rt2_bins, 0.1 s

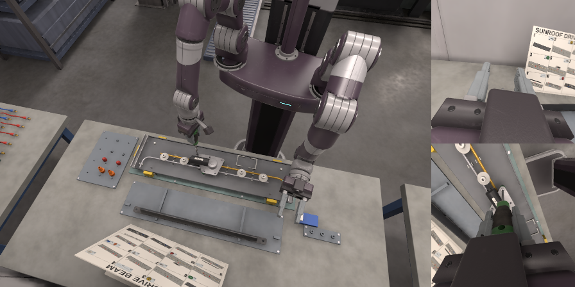R 365 -202 215, -1 0 -100, -99 10 1, 31. L 506 214 219, 100 6 -7, 6 -100 0, 45. Base. Camera 768 104 1015, -44 -24 -87, -43 90 -2

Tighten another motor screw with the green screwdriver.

0 128 128 129 128 128 111 255 128 128 128 128 128 128 133 128 128 128
